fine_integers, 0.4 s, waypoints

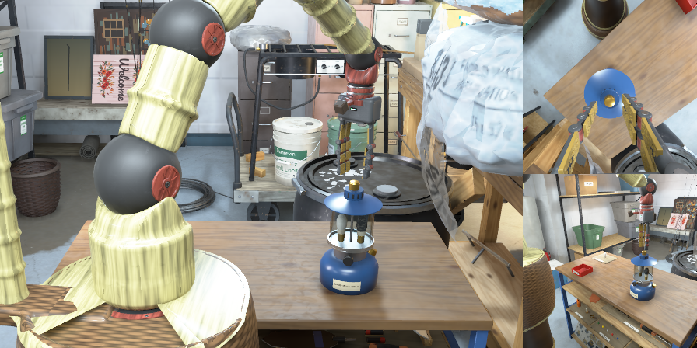R 613 -361 316, -1 1 -100, 54 84 0, 50. Camera -780 -264 810, 93 9 -35, 10 -100 1
61336,-36068,31608,-8763,-30100,-60,4964

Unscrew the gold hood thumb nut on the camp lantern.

61355,-36266,28408,-8633,-30164,-39,4366
